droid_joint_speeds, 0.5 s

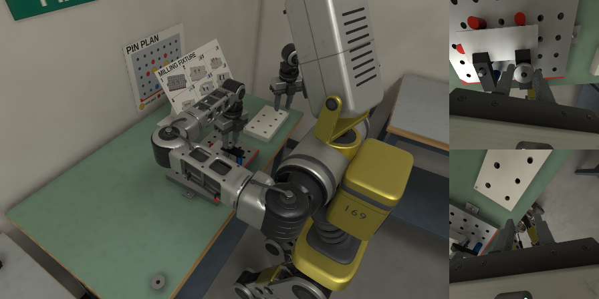R joints 96 81 -81 130 -80 101 -94, 311 -312 157, 0 0 -100, -60 -80 0, 36. L joints 92 5 -88 94 92 -92 -104, 375 -60 110, 0 0 -100, -22 -98 0, 35. Torso joints 404. Base. Camera -36 541 740, 43 -60 -67, -80 -60 2

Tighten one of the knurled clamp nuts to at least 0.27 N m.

[-0.01, 0.00, -0.01, 0.00, -0.01, -0.01, 0.00, 0.67, -0.03, 0.00, 0.01, 0.00, -0.03, -0.02, -1.98, 0.56, 0.005, 0.000, 0.000, 0.000]
